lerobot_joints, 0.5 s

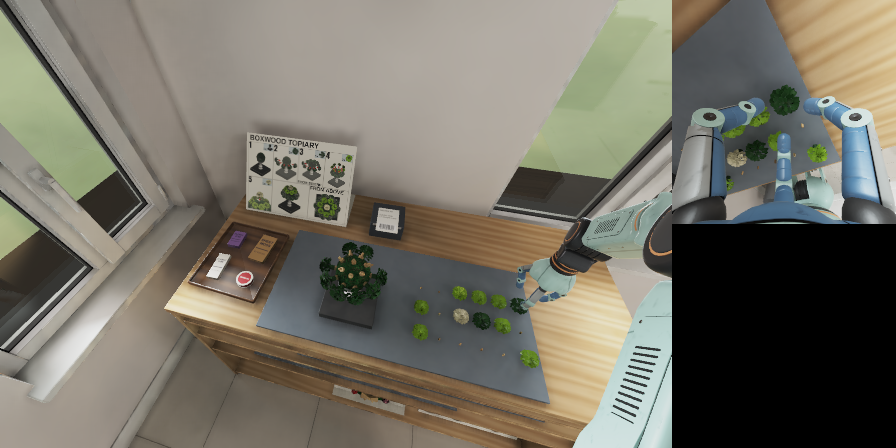R joints 20 50 86 2 40 127, 536 -201 871, 0 0 -100, -85 -52 0, 52, tips 0 -34 147, 29 17 146, -29 17 147. Torso joints 323. Base. Head 15 48. Camera 44 230 1573, 65 17 -74, 26 -97 0
{"j1.pos": 20.4, "j2.pos": 50.3, "j3.pos": 86.1, "j4.pos": 2.2, "j5.pos": 40.0, "j6.pos": 126.6, "grip.pos": 36, "thumb_x.pos": 0.0, "thumb_y.pos": -33.8, "thumb_z.pos": 146.8, "index_x.pos": 29.2, "index_y.pos": 17.1, "index_z.pos": 146.5, "middle_x.pos": -29.2, "middle_y.pos": 16.9, "middle_z.pos": 146.8, "t1.pos": 323.4, "forward.pos": 0.0, "left.pos": 0.0, "turn_left.pos": 0.0, "pan.pos": 15.0, "tilt.pos": 48.0}

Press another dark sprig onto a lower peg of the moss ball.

{"j1.pos": 20.2, "j2.pos": 54.3, "j3.pos": 85.3, "j4.pos": 2.4, "j5.pos": 37.0, "j6.pos": 126.7, "grip.pos": 36, "thumb_x.pos": 0.0, "thumb_y.pos": -33.1, "thumb_z.pos": 146.7, "index_x.pos": 29.2, "index_y.pos": 17.3, "index_z.pos": 146.4, "middle_x.pos": -29.2, "middle_y.pos": 17.0, "middle_z.pos": 146.8, "t1.pos": 323.4, "forward.pos": -0.2, "left.pos": -0.2, "turn_left.pos": 0.0, "pan.pos": 14.9, "tilt.pos": 48.0}
